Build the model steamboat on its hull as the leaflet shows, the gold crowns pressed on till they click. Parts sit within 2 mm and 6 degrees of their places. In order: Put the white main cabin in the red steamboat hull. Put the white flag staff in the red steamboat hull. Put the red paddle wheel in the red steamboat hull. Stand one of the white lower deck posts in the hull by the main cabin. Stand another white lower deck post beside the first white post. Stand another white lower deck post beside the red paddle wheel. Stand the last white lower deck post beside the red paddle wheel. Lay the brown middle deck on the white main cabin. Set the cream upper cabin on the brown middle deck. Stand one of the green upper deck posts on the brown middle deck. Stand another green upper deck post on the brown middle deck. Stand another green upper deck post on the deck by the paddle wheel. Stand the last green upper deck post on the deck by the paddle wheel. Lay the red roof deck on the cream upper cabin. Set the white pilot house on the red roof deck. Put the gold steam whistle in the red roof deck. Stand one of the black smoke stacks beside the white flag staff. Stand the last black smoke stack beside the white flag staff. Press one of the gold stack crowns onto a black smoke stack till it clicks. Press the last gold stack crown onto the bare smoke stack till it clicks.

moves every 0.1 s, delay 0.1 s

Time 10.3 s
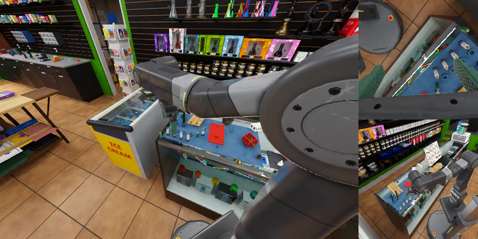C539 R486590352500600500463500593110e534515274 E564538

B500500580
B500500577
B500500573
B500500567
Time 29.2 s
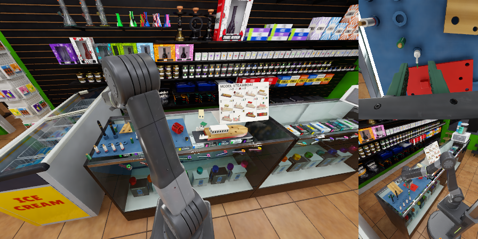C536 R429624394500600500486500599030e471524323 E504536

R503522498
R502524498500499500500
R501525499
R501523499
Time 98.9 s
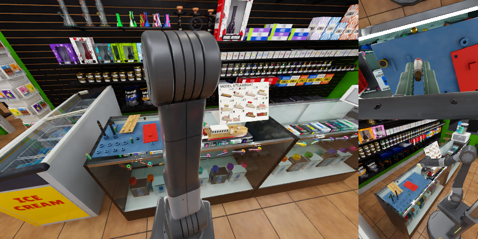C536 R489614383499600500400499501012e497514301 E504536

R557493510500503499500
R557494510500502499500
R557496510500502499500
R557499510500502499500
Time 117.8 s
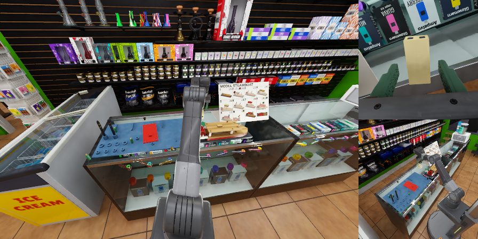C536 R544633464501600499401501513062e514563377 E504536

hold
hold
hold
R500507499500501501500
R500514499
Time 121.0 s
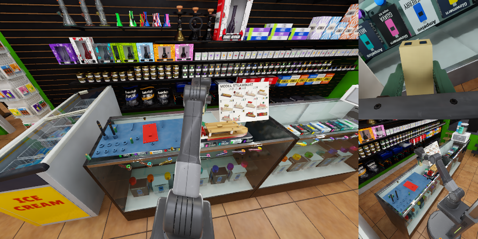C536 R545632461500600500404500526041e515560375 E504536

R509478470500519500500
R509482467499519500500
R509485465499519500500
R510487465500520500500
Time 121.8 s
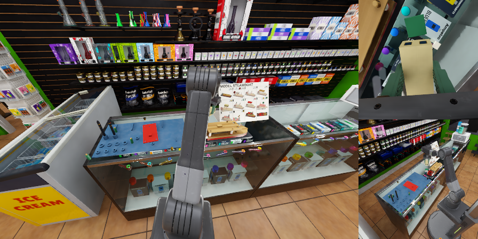C536 R553619434500600501434499575041e517537353 E504536

R510491464500520500500
R510491463500519500500
R510491463500519500500
R510492464500519500500
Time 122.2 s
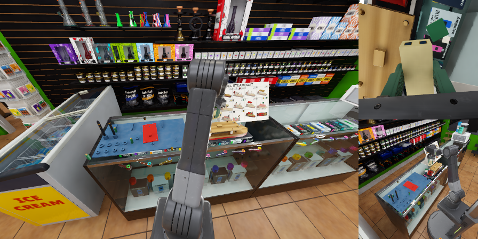C536 R558616419499600500458499591041e517529342 E504536

R509495465499519500500
R508499468499517500500
R505505479500511499500
R503510489500505499500
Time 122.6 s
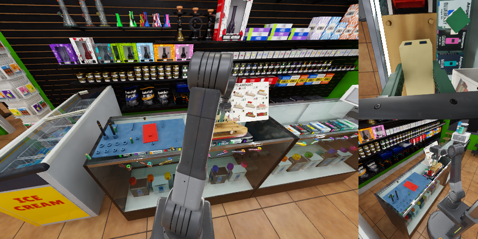C536 R561615405499600500483500599041e517524332 E504536

R501508496
hold
R499499499
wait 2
R499503498
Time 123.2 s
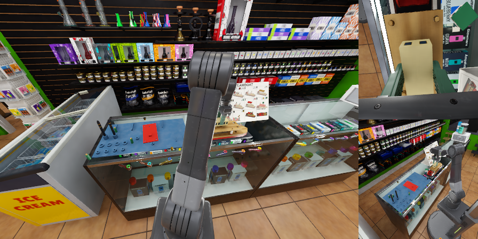C536 R562618404500600500485500599041e517524331 E504536

R500506498
R500506498
R500505499
R499507499
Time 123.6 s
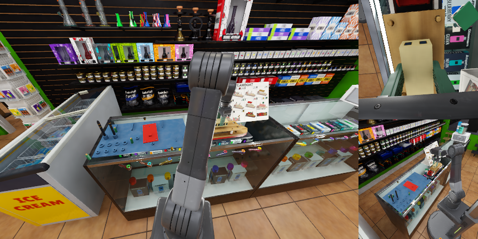C536 R562620403500600500485500599041e517524331 E504536

R499508499
R499505499
hold
hold
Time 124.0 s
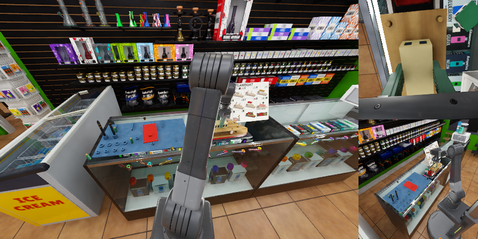C536 R562623404500600500485500599041e518524332 E504536

hold
R499500499500500500515
R499500499500500500509
hold
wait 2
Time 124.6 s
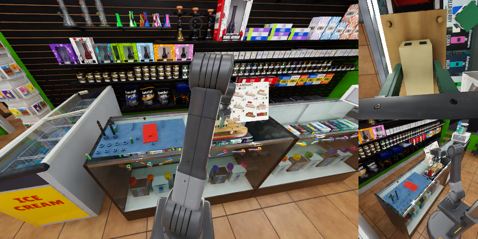C536 R562623404500600500485500599055e518524332 E504536

hold
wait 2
R500488498
R498477498
R490474497500499500500
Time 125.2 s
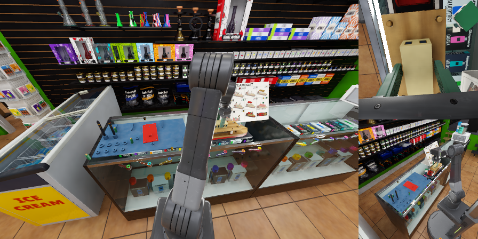C536 R562620403500600500485500599050e518524332 E504536

R479478497500498500500
R465485495500496500500
R453492493500495500481
R446499491500495500500
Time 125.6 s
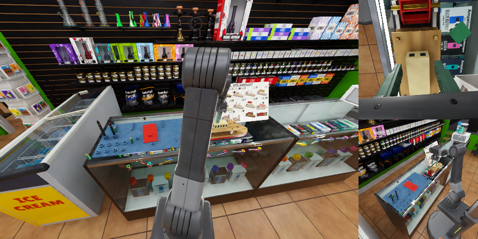C536 R551612402500600500481500598050e513521326 E504536

R443503491500494501500
R442505492500493501500
R443505492500494500500
R443505492500494500500
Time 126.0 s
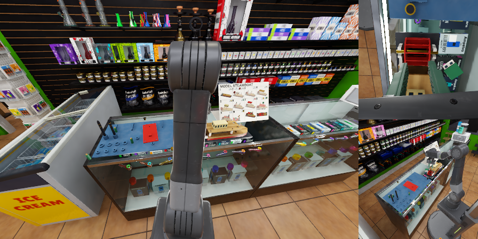C536 R527614399500600500472500596031e505518319 E504536

R443505491500494501500
R443505491500494501500
R443505492500494501500
R443505492500494501500
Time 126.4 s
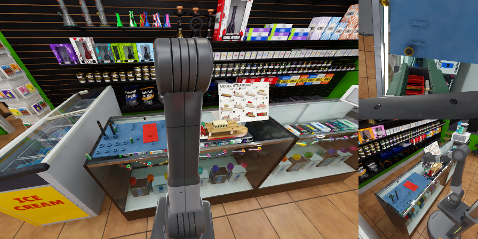C536 R503616396500600500464500593031e498516314 E504536

R443506492500494501500
R443506492500494501500
R443506492500493501500
R443505492500493501500
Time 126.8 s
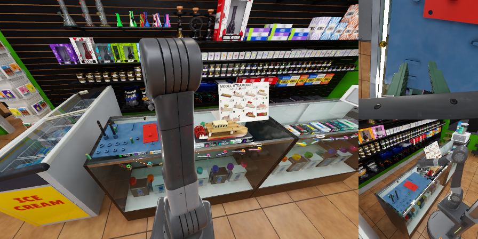C536 R479619393500600500456500590031e493516312 E504536

R443505493500494501500
R443505493500494501500
R443506492500494501500
R443506492500494501500
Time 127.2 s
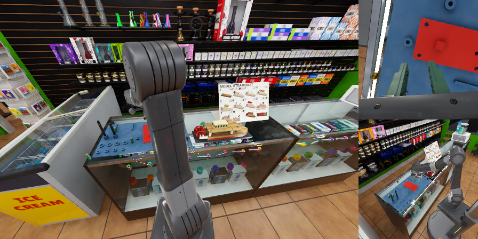C536 R455621390500600500447500585031e485518314 E504536

R443505493500494501500
R447506494500494501500
R453507494500495500500
R466509495500496500500
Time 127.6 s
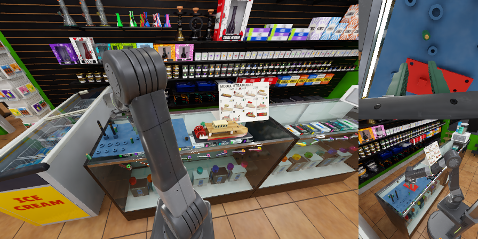C536 R431624387500600500440500580031e475521317 E504536

R479510497
R492507499500499501500
R498502500
hold
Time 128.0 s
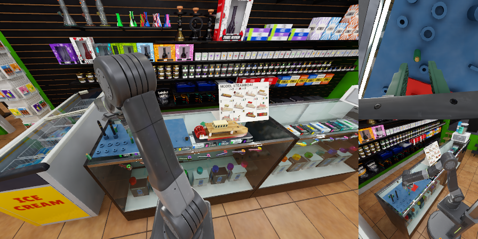C536 R423627386500600500438500578031e469523319 E504536

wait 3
R503500499
hold
R502499499
hold
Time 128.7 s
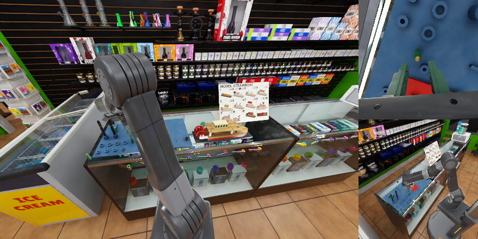C536 R424627386500600500438500578031e469523319 E504536

R501499499
R501500499
R501508498
R501517498
R501523499500499500500
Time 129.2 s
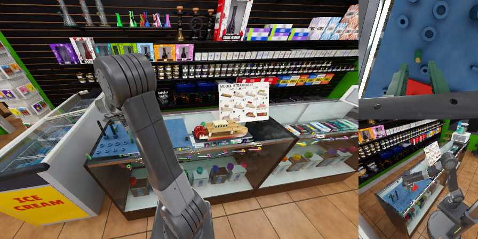C536 R423630386500600500438500578031e469523320 E504536

R501525499
R501521499
R501515499
R501507499
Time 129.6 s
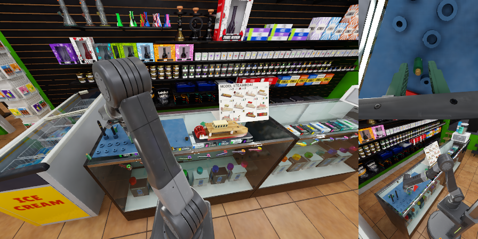C536 R424639385500600500437501578031e465526323 E504536

hold
R501500499
R501500500500500500476
R501499500
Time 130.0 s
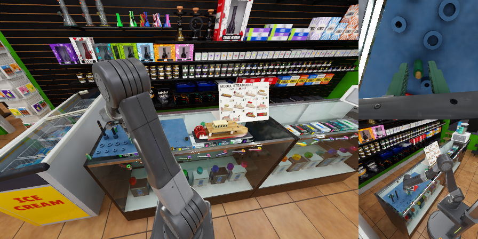C536 R424641385500600500437500578031e464526324 E504536

hold
R501499499
hold
hold
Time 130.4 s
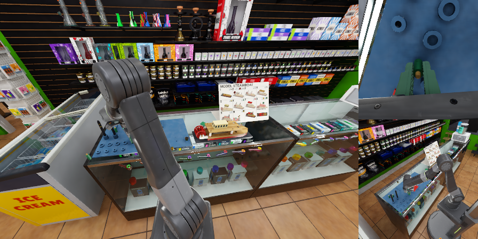C536 R424641386500600500437500578013e464527324 E504536

R501499499
R501495499
R501491499
R501488499
R501488499
R501491500
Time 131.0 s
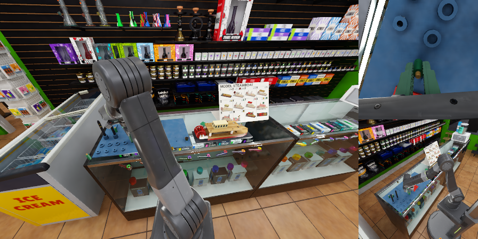C536 R424638385500600500437500578013e465526323 E504536

hold
hold
hold
R509493501
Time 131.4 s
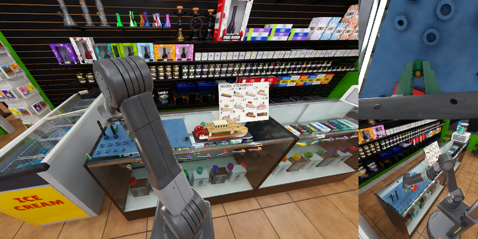C536 R424636386500600500437501578013e466525322 E504536

R520487503
R534485505
R545487507
R552488509
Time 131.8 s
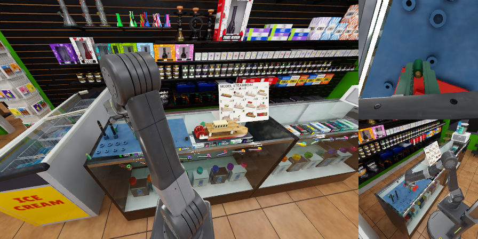C536 R434631387500600500437500578013e471523320 E504536

R554489510
R555489510
R556489511
R556489511
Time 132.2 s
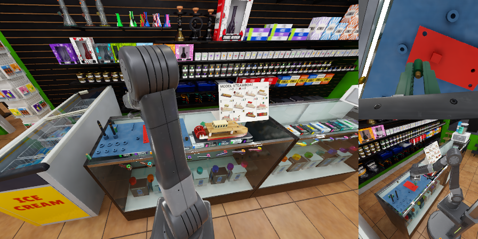C536 R456626392500600500437500578013e482519318 E504536

R556490510
R555489510
R555489510501501500500
R555489510
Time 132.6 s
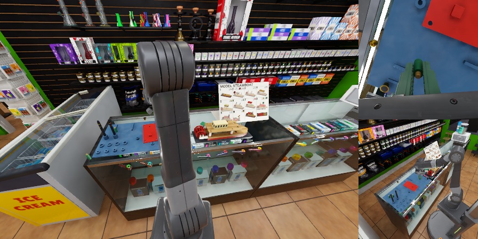C536 R480622396500600500437500578013e490518317 E504536

R556490510
R555490511
R555489511
R555489510
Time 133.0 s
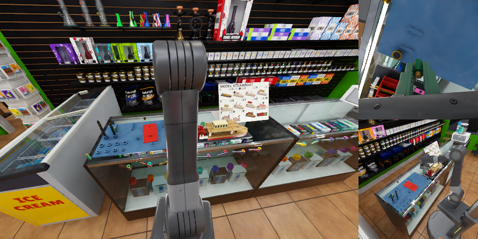C536 R503618401499600500438499578013e497518318 E504536

R555489510
R555490511
R555490511
R555490510
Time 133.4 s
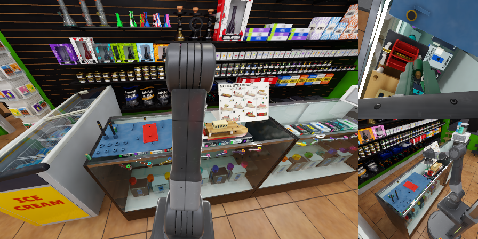C536 R527614405499600500438499578013e503519322 E504536

R554489510
R554489510
R554491510
R555493510
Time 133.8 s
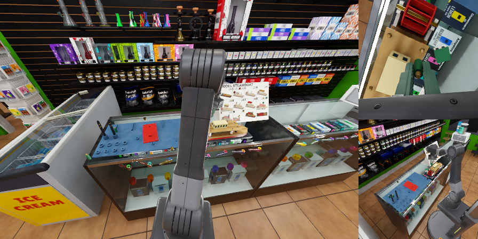C536 R550609410499600500438499578013e511522329 E504536

R554495510
R549500509
R542506507
R532513505
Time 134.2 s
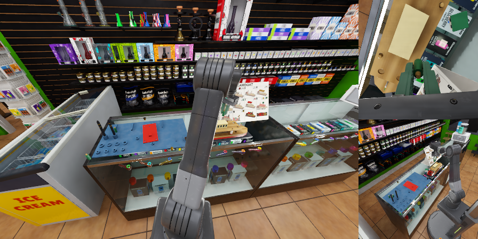C536 R572609414499600500438499578013e521528338 E504536

R522518503
R511519502
R503517500
R499510499
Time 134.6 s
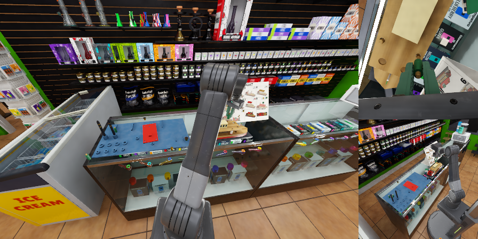C536 R580616416499600500438499578013e528533343 E504536

hold
R499499499
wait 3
R498499499
R497499499
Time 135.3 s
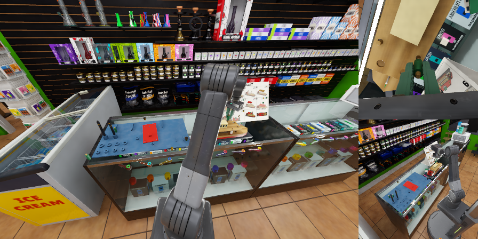C536 R580618416500600500438499578013e528533344 E504536

hold
R498499499
hold
hold
R499502499500500499500
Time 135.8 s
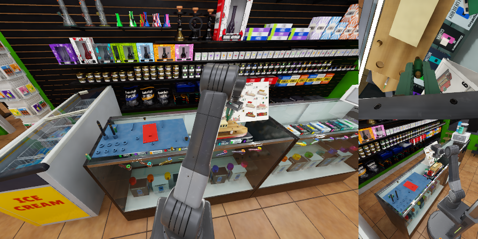C536 R580618416500600500438499578013e528533343 E504536

R500505499
R499506499500500499500
R499505499
R499506499
